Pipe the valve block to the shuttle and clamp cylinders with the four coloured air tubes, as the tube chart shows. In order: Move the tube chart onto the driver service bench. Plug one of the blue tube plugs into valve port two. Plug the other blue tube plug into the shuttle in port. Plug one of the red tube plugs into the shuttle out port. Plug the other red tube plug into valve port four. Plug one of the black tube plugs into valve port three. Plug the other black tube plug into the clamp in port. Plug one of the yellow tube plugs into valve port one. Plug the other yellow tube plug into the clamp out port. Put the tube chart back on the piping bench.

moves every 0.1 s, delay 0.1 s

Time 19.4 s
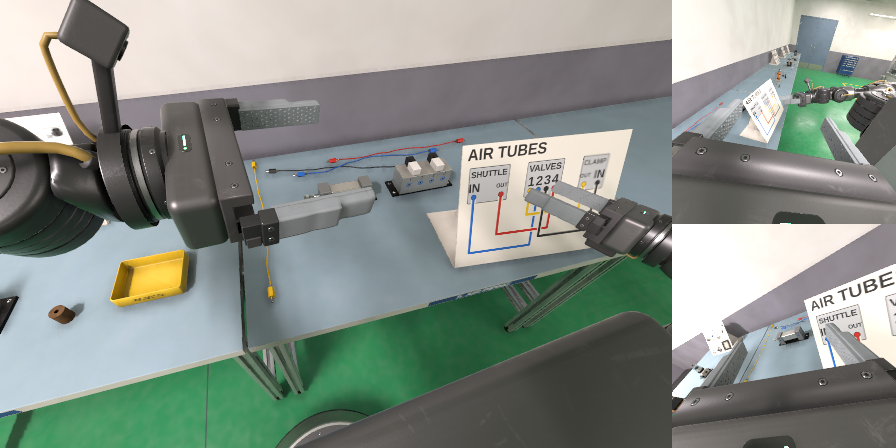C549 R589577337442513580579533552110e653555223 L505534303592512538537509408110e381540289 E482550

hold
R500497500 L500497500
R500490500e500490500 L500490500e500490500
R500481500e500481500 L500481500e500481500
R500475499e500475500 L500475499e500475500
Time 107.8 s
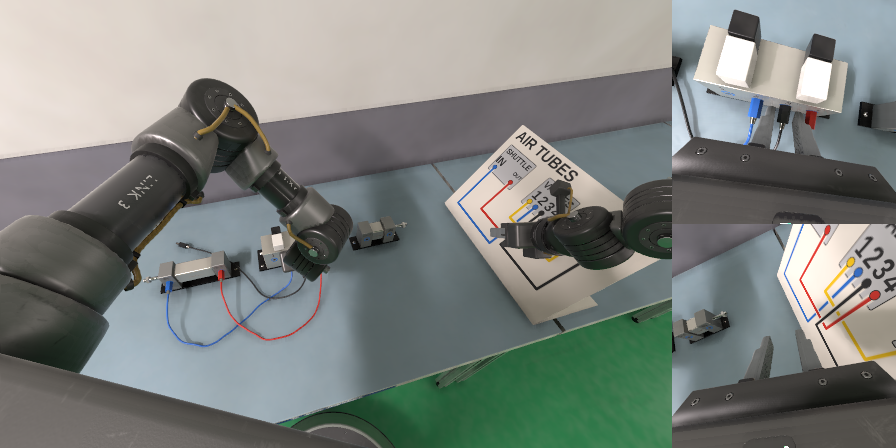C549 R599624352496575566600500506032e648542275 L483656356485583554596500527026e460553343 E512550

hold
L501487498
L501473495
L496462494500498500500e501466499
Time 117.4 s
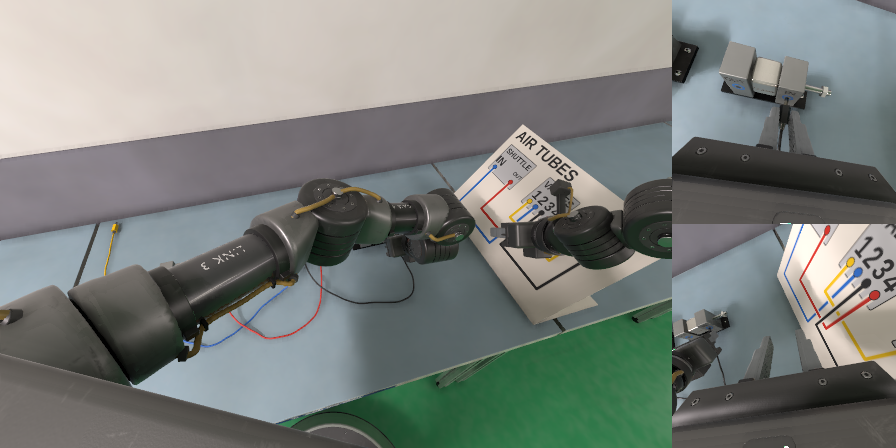C549 R599624352496575566600500506032e648542275 L544655370483577562596500526014e501576319 E512550

L497499508
L497499510
L496499512
L496499512
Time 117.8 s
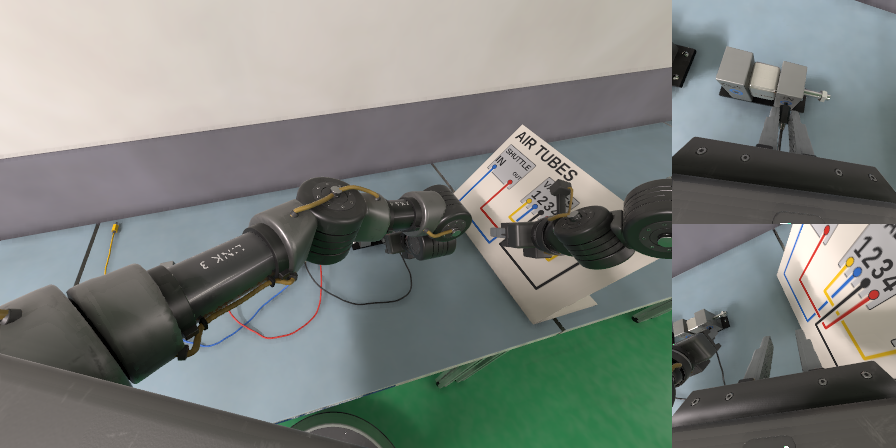C549 R599624353496575566600500506032e648542275 L543655372483578561597500526014e500576320 E512550

L496500512
hold
L498500505
L499499501
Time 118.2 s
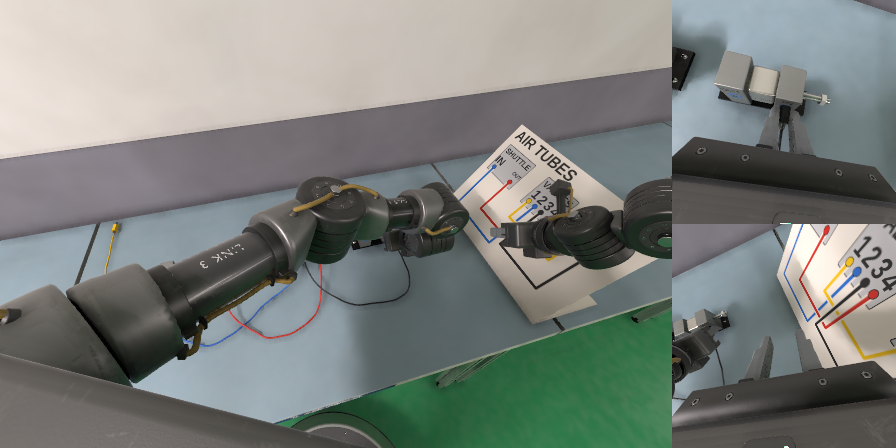C549 R599624353496575566600500506032e648542275 L543655373483577561597500526014e500576320 E512550

L500499498
L501499496
L501499495
hold
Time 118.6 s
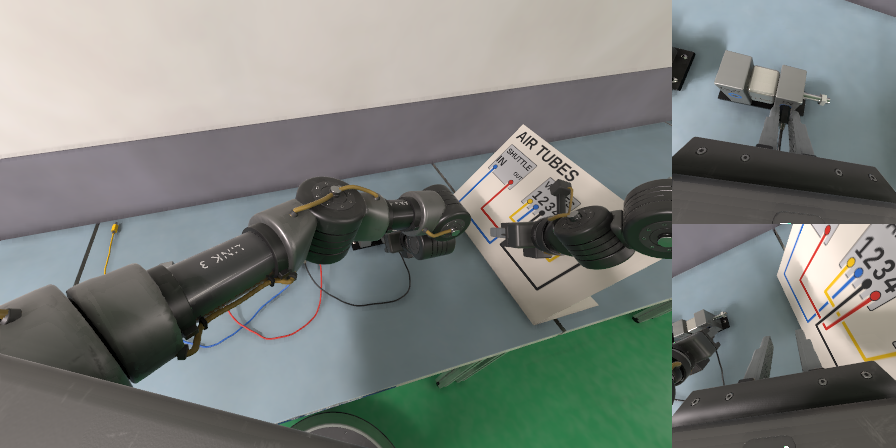C550 R599624352496575566600500506032e648542274 L543655372483576562596500526014e500576319 E512550

hold
L500499496499500500512
L500499497
hold
hold
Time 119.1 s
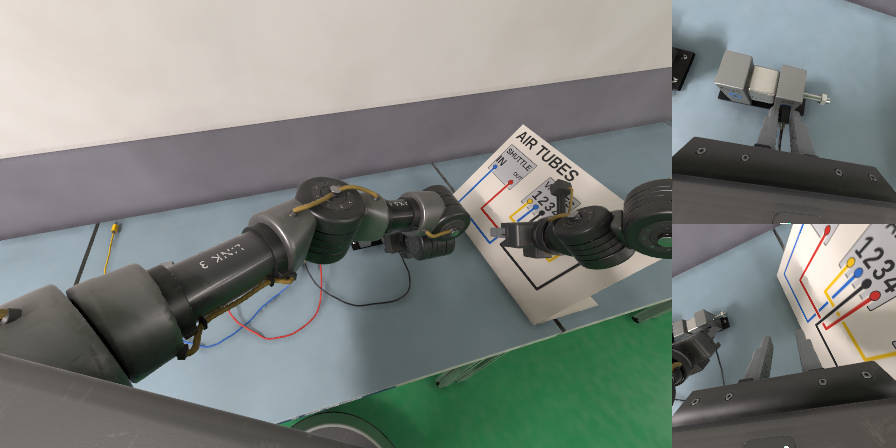C549 R599624352496575566600500506032e648542274 L543655372483577562597500526026e500576319 E512550

hold
hold
hold
hold
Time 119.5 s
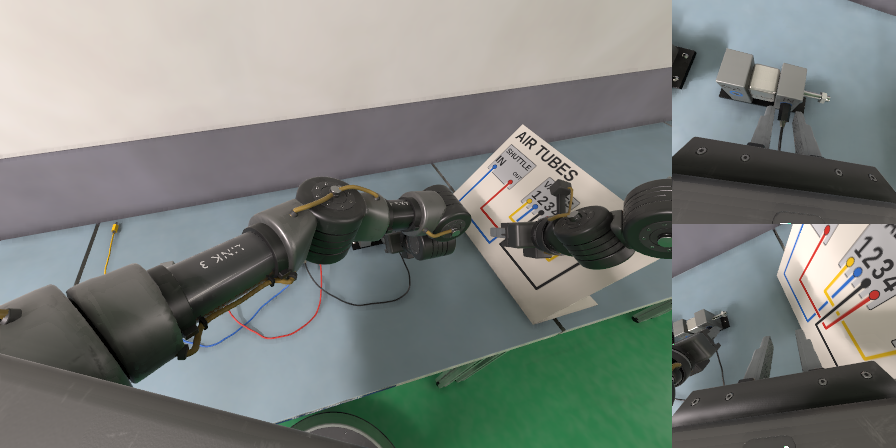C549 R599624352496575566600500506032e648542274 L543655372483577562597500526026e500576319 E512550

hold
L501487497
L500474495
L496464495e493475513
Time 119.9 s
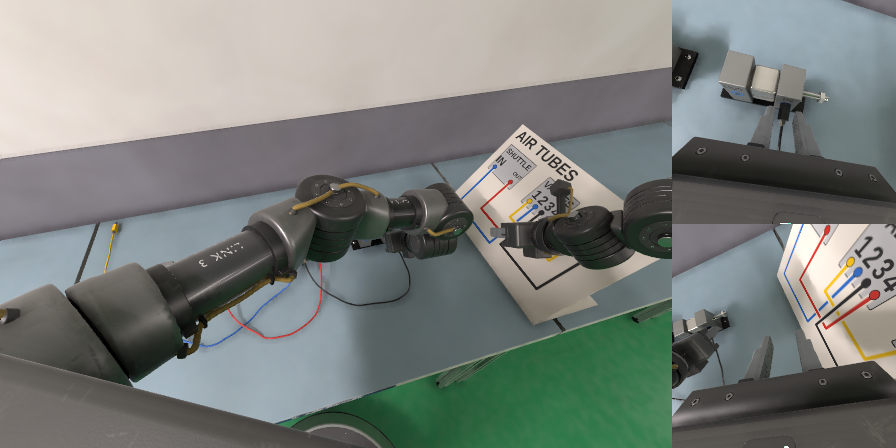C549 R599624352496575566600500506032e648542274 L544650371483577562597500526026e500573321 E512550

L486465497e492461516
L467473504e477459525
L448484511499499500503e462463531
L436493516e453463532
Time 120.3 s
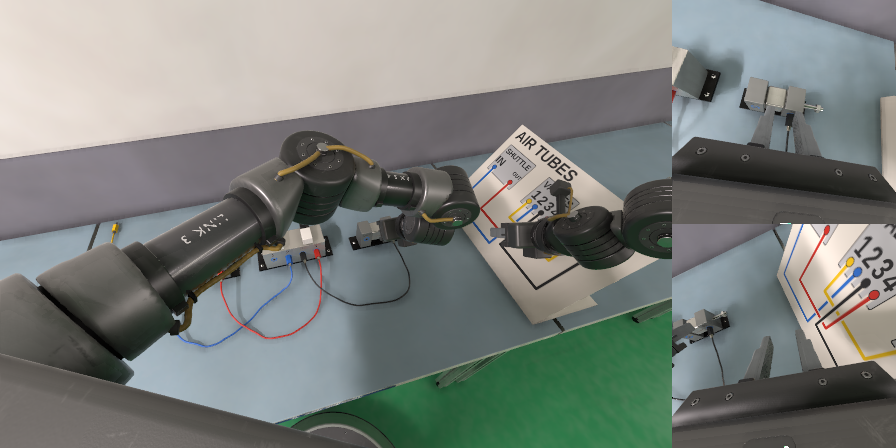C549 R599624353496575566600500506032e648542275 L532640372484577562597499526026e491559330 E512550

L432496518e455459526
L431496518e452464522
L432496517498500501500e446474520
L433496516e440484518
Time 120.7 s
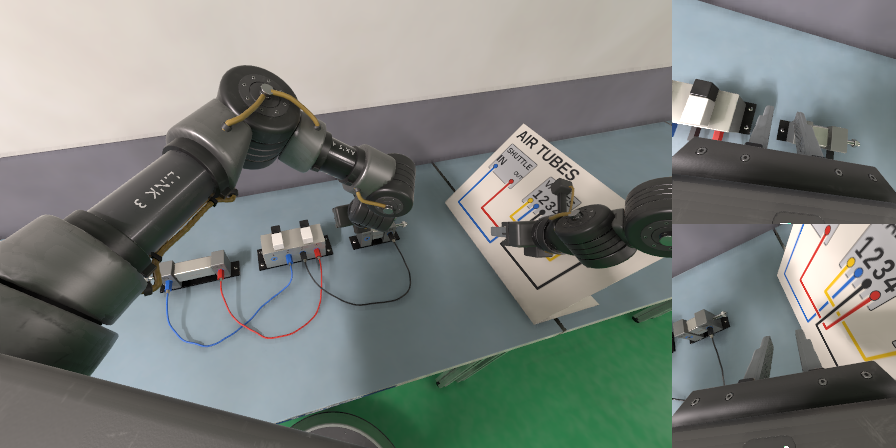C549 R599624352496575566600500506032e648542275 L506638379484577561597500526029e471545340 E512550

L433497517498499500500e439486514
L433497517
L434496517
L434497514499500500500e426502502
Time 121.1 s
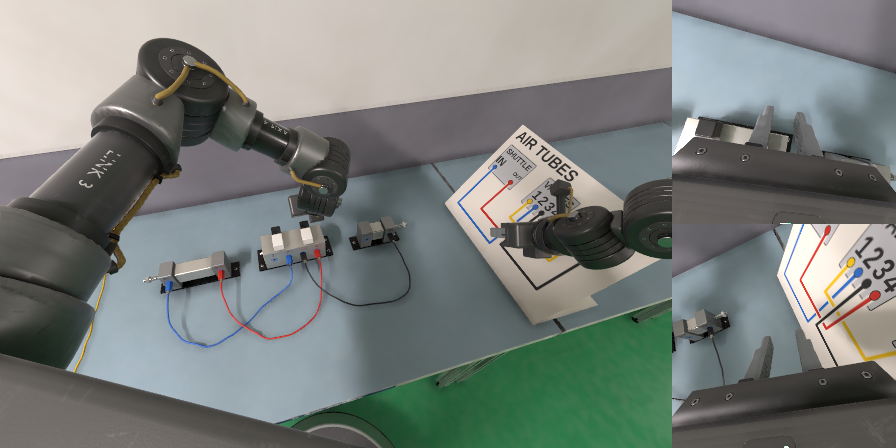C549 R599624352496575566600500506032e648542274 L480637385483578560596500527029e447541344 E512550

L434497513e424506497
L433499512498500499500e421508490
L432500511e426505485
L432500509e430504480
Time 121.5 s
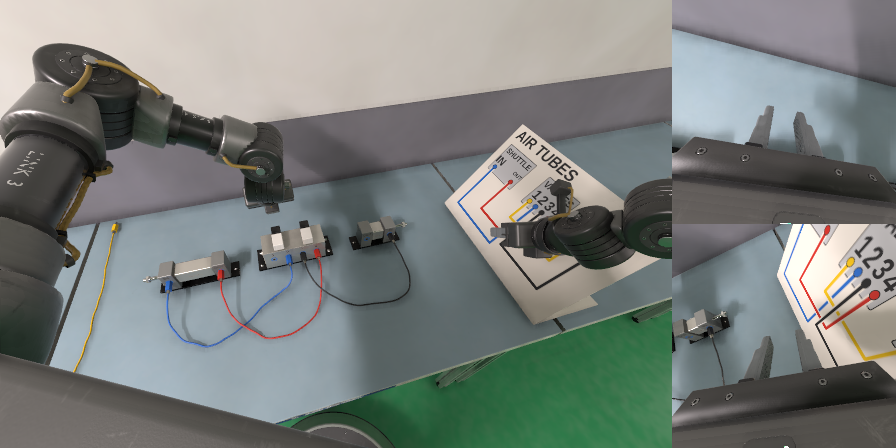C549 R599624352496575566600500506032e649542274 L453636391484580558596500527029e416543341 E512550

L433500507499500500500e433508475
L433501506e436510471
L431502504499500500503e440508467
L431502503e447504467
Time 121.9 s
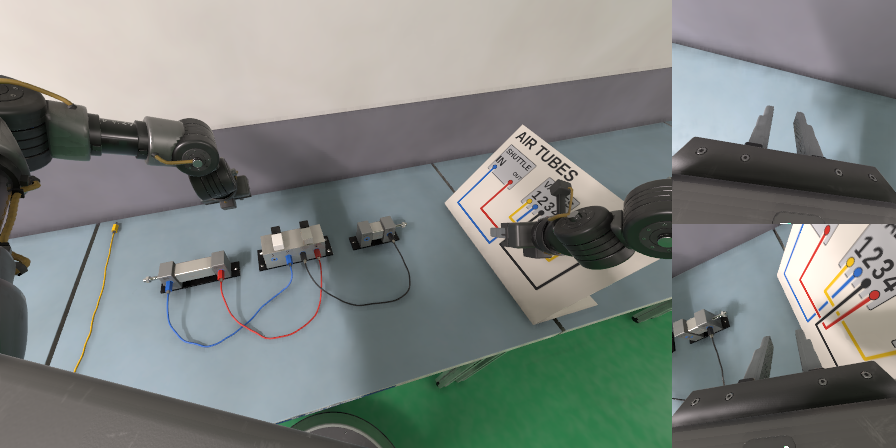C549 R599624352496575566600500506032e648542275 L426636393484580557596500527030e391546330 E512550

L432502501
L433503500499500499500e455509463
L433504498e459511462
L433505497e467508463
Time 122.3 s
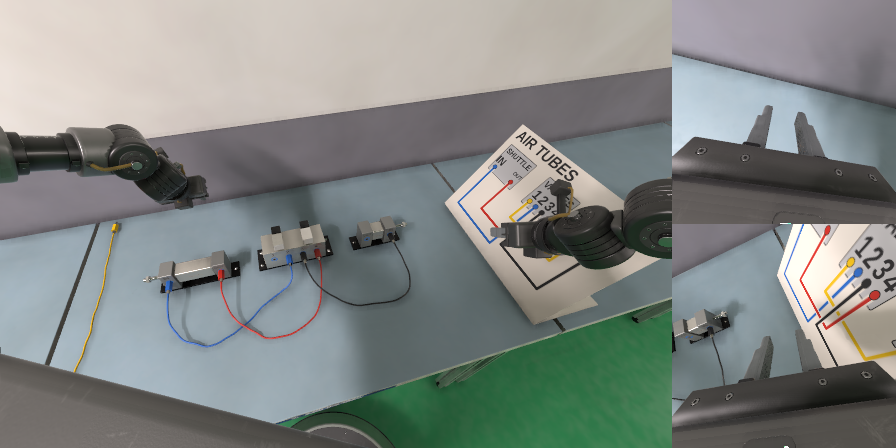C549 R599624352496575566600500506032e648542275 L399638393485581556596500527032e373549315 E512550

L432506495499500500500
L433506495
L433506495
L433505495500500500500
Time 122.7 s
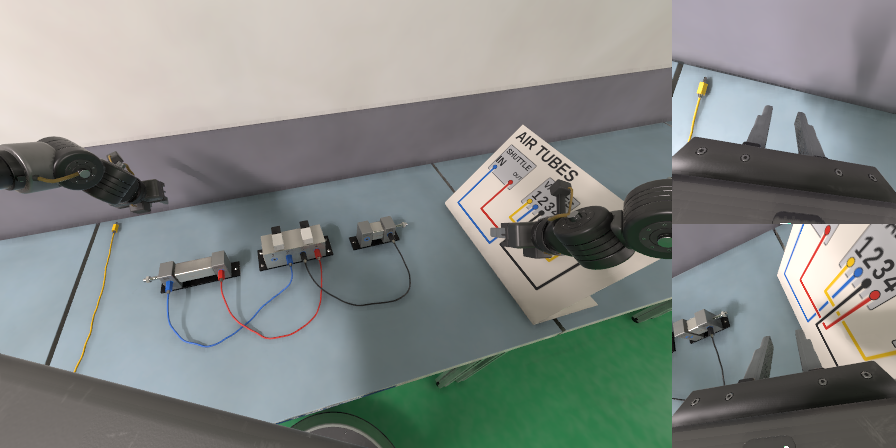C549 R599624352496575566600500506032e649542275 L372640392485582555596500527032e363551303 E512550

L433505495499500500500
L434506495
L437508496
L449516496500499500500
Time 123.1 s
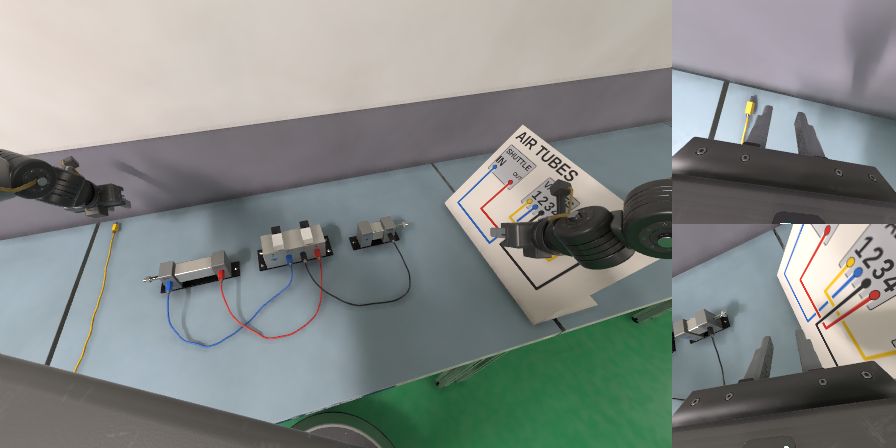C549 R599624352496575566600500506032e649542275 L346643390485583554596500527032e360554298 E512550

L465523497
L482526498
L494522500500500500500
L499513500
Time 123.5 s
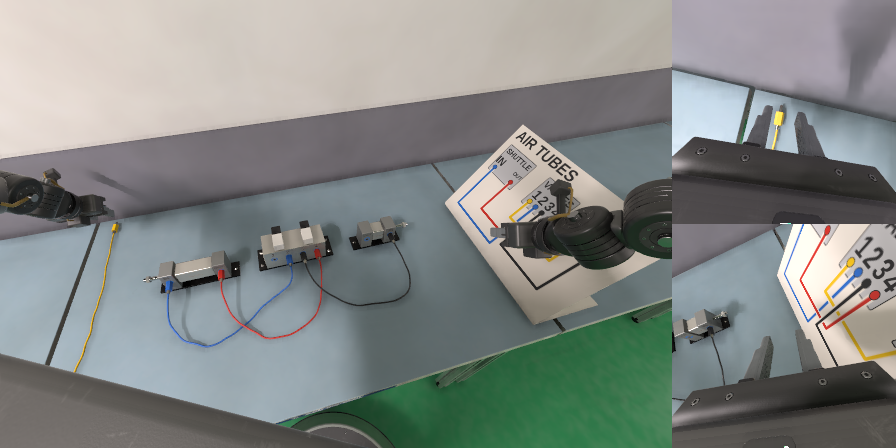C549 R599624352496575566600500506032e649542274 L336652389485583554596500527032e363559301 E512550

hold
hold
hold
hold
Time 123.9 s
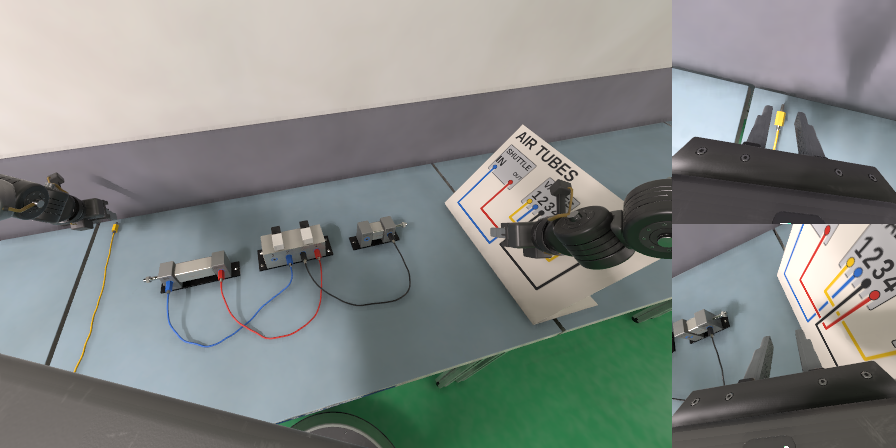C549 R599624352496575566600500506032e648542275 L336653389485583554596500527032e363560302 E512550

L500508499500501500497
L501516498499502500495
L501520497
L501519498500501500500
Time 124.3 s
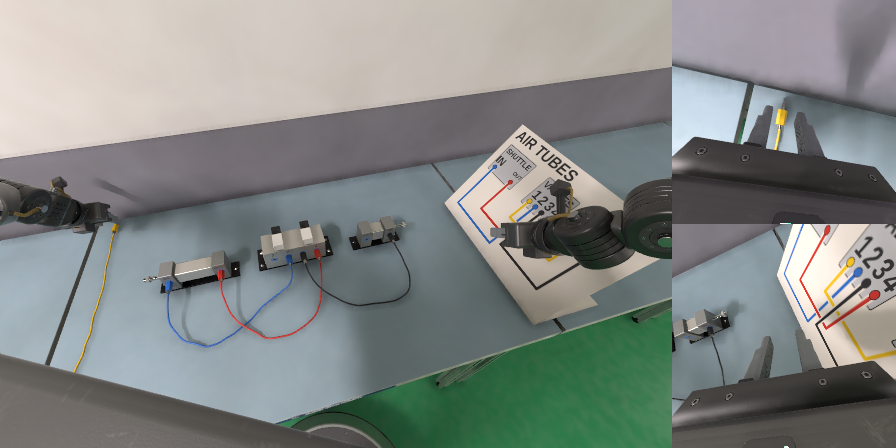C549 R599624352496575566600500506032e648542275 L336658389486583554597500526027e364563303 E512550

L500516499
L500513500500501500495
L500509500
L500506500500500501500
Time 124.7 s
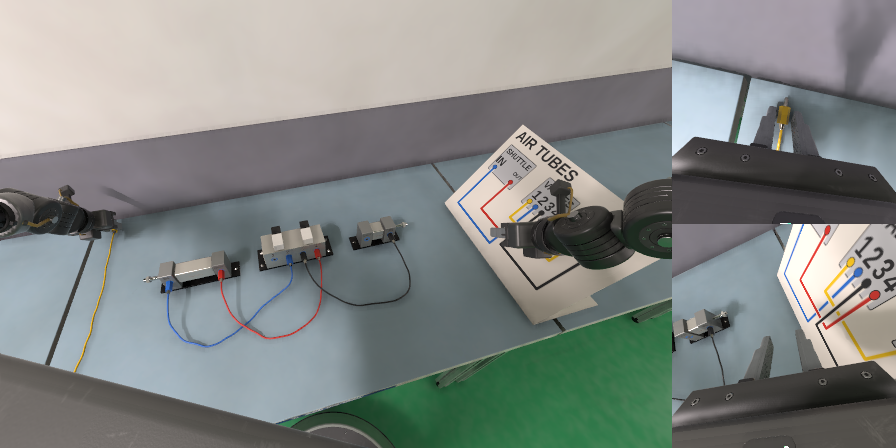C549 R599624352496575566600500506032e649542275 L336664388487583554597500525022e366567305 E512550

hold
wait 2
L500501500500500500478
hold
hold
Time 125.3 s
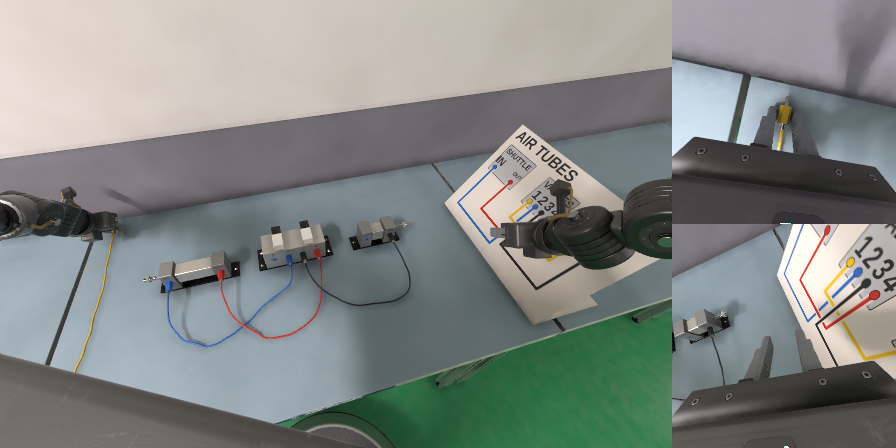C549 R599624352496575566600500506032e648542275 L336664388486583554597501525022e366568305 E512550

hold
hold
hold
hold
hold
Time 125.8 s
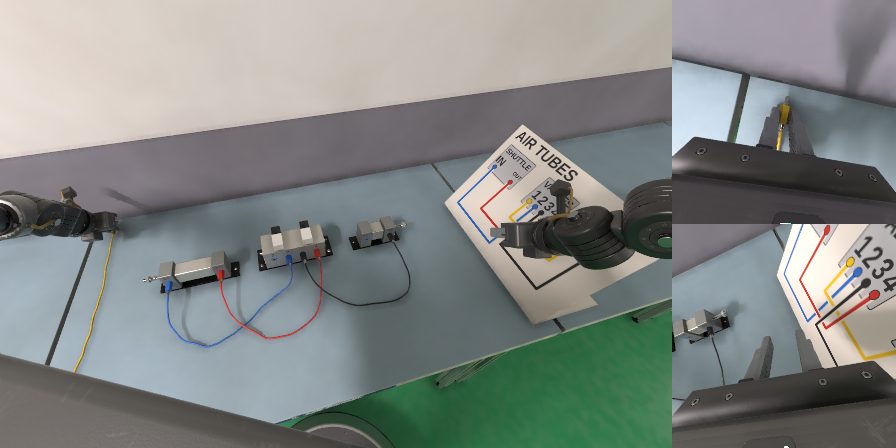C549 R599624352496575566600500506032e648542275 L336664388486583554597500525014e366568305 E512550

L500488500
L502474501
L506462502
L513457502
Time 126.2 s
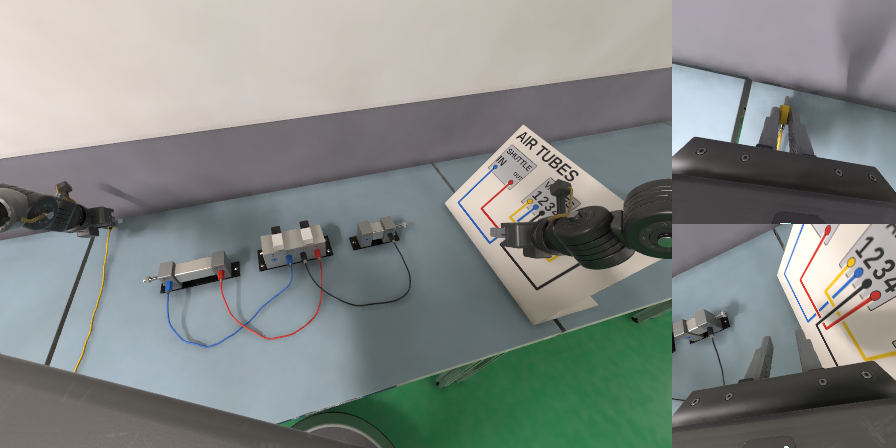C549 R599624352496575566600500506032e649542274 L337656388485583554597501525014e363562302 E512550

L522451504
L530445506
L534442507
L535441507
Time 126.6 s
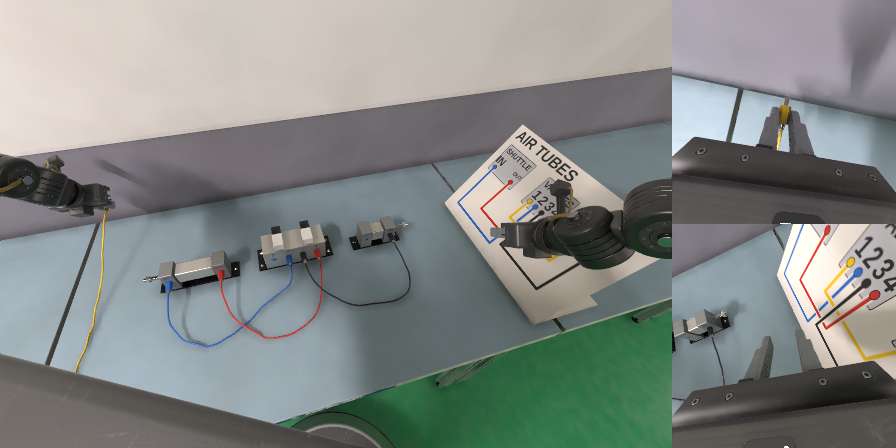C549 R599624352496575566600500506032e649542275 L348635390485583554597501525014e359552296 E512550

L536440507e500479499
L536440508e503478503
L536440508e506478508
L537442507e509477512
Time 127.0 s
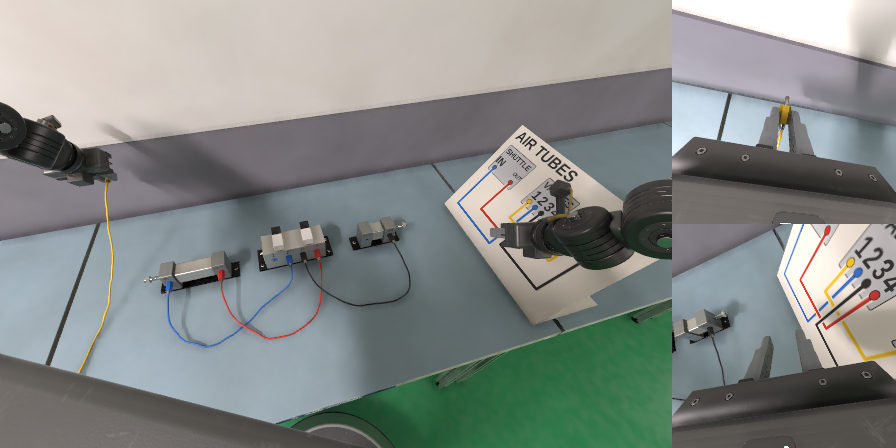C549 R599624352496575566600500506032e648542275 L361612393486583554597501525014e359544296 E512550

L542445506
L549452503
L557467497
L564483491
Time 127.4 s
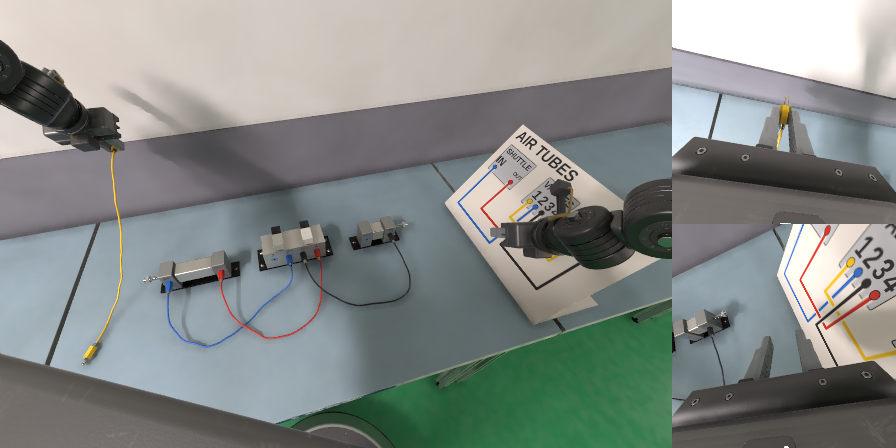C549 R599624352496575566600500506032e648542275 L380593394486583554597501525014e364535302 E512550

L567500487
L566513484e520490523
L564521480e523487524
L561524476e527484525
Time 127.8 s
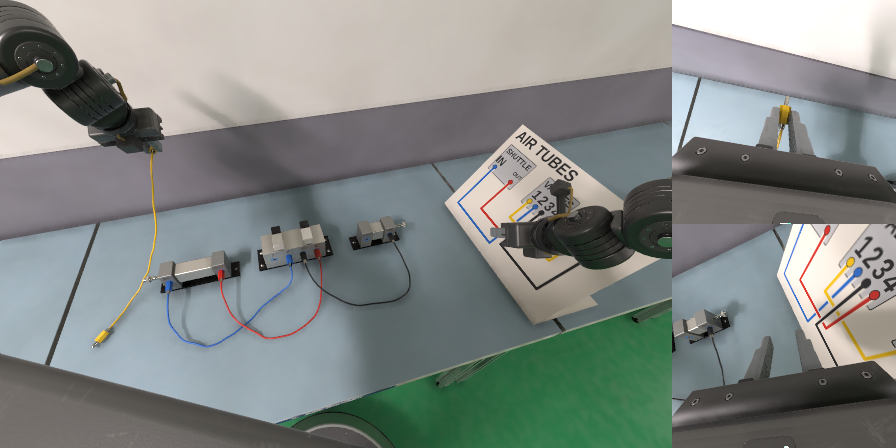C549 R599624352496575566600500506032e649542274 L406596388485583554597501525014e371531311 E512550

L559528472e531484527
L555530469e534490529
L550532466e539496531
L547535463e547495533
